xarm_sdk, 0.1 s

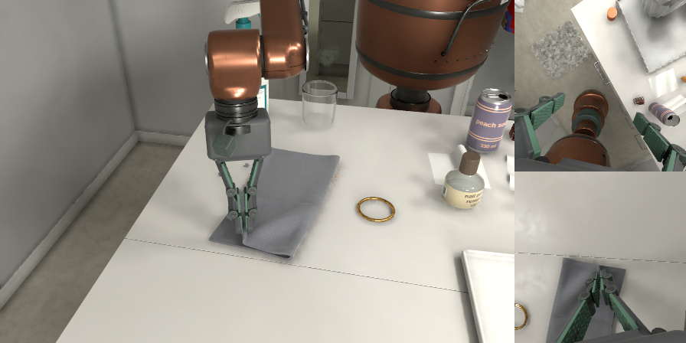R 436 -874 42, 16 -7 -99, -45 -89 -1, 4. L 511 -2 272, 0 0 -100, 0 -100 0, 138. Camera 970 -1164 571, -70 42 -58, 52 85 -2
right.set_servo_cartesian([436.1, -874.4, 41.9, -179.5, -9.8, -26.7])
right.set_gripper_position(25)
left.set_servo_cartesian([510.6, -1.6, 272.2, -180.0, 0.0, 0.0])
left.set_gripper_position(850)

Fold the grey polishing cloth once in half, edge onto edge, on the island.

right.set_servo_cartesian([434.4, -876.3, 35.8, -179.7, -9.9, -26.7])
right.set_gripper_position(0)
left.set_servo_cartesian([510.4, -1.6, 272.4, -180.0, 0.0, 0.0])
